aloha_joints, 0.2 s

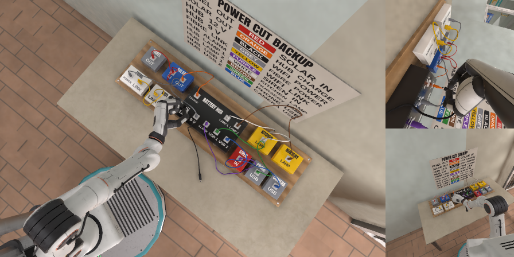R joints -17 24 126 -12 -53 -47, 700 241 152, 92 -5 -39, 8 100 4, 0, tips 25 53 155, 26 78 157, 9 64 89, -14 61 79, -32 60 72. Torso joints 487. Base. Camera 592 -3 1277, 7 13 -99, 86 -51 0
[-0.292, 0.420, 2.197, -0.204, -0.925, -0.819, 0.00, 0.025, 0.053, 0.155, 0.026, 0.078, 0.157, 0.009, 0.064, 0.089, -0.014, 0.061, 0.079, -0.032, 0.060, 0.072, 0.487, 0.000, 0.000, 0.000]

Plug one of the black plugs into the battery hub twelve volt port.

[-0.301, 0.457, 2.169, -0.182, -0.925, -0.846, 0.00, 0.025, 0.059, 0.152, 0.028, 0.071, 0.153, 0.009, 0.064, 0.090, -0.015, 0.061, 0.080, -0.031, 0.060, 0.072, 0.487, 0.000, 0.000, 0.000]
